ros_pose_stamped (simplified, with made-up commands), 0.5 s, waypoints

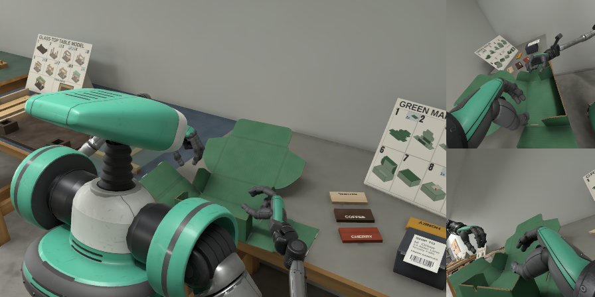R 479 -81 894, 10 98 -16, 88 -1 48, 31, tips 16 24 124, 24 70 126, 6 70 125, -10 40 66, -21 39 60. L 476 133 957, -9 -25 -96, -46 87 -18, 26, tips 15 -26 124, 24 -67 125, 7 -68 125, -10 -40 66, -21 -39 59. Base. Camera -417 -610 1629, 72 50 -48, 56 -83 -2
right_pose: {position: {x: 0.4786, y: -0.0812, z: 0.8942}, orientation: {x: -0.419, y: -0.636, z: -0.574, w: 0.301}}
right_gripper: {position: 0.0310}
right_thumb: {thumb_x: 0.0161, thumb_y: 0.0242, thumb_z: 0.1243}
right_index: {index_x: 0.0235, index_y: 0.0700, index_z: 0.1256}
right_middle: {middle_x: 0.0059, middle_y: 0.0704, middle_z: 0.1252}
right_ring: {ring_x: -0.0096, ring_y: 0.0401, ring_z: 0.0664}
right_little: {little_x: -0.0209, little_y: 0.0391, little_z: 0.0596}
left_pose: {position: {x: 0.4761, y: 0.1331, z: 0.9574}, orientation: {x: 0.229, y: -0.964, z: 0.114, w: 0.075}}
left_gripper: {position: 0.0261}
left_thumb: {thumb_x: 0.0150, thumb_y: -0.0265, thumb_z: 0.1245}
left_index: {index_x: 0.0235, index_y: -0.0674, index_z: 0.1251}
left_middle: {middle_x: 0.0067, middle_y: -0.0678, middle_z: 0.1250}
left_ring: {ring_x: -0.0096, ring_y: -0.0399, ring_z: 0.0657}
left_little: {little_x: -0.0212, little_y: -0.0393, little_z: 0.0594}
base: {forward: 0.0000, left: 0.0000, turn_left: 0.000}

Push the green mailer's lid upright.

right_pose: {position: {x: 0.4798, y: -0.0815, z: 0.8878}, orientation: {x: -0.412, y: -0.639, z: -0.576, w: 0.301}}
right_gripper: {position: 0.0357}
right_thumb: {thumb_x: 0.0011, thumb_y: 0.0192, thumb_z: 0.1233}
right_index: {index_x: 0.0235, index_y: 0.0699, index_z: 0.1256}
right_middle: {middle_x: 0.0060, middle_y: 0.0703, middle_z: 0.1252}
right_ring: {ring_x: -0.0096, ring_y: 0.0402, ring_z: 0.0668}
right_little: {little_x: -0.0215, little_y: 0.0391, little_z: 0.0597}
left_pose: {position: {x: 0.5305, y: 0.2238, z: 0.9365}, orientation: {x: 0.494, y: -0.802, z: 0.134, w: 0.309}}
left_gripper: {position: 0.0405}
left_thumb: {thumb_x: 0.0150, thumb_y: -0.0191, thumb_z: 0.1244}
left_index: {index_x: 0.0236, index_y: -0.0746, index_z: 0.1251}
left_middle: {middle_x: 0.0067, middle_y: -0.0747, middle_z: 0.1250}
left_ring: {ring_x: -0.0096, ring_y: -0.0399, ring_z: 0.0658}
left_little: {little_x: -0.0210, little_y: -0.0393, little_z: 0.0595}
base: {forward: 0.0002, left: 0.0001, turn_left: 0.000}
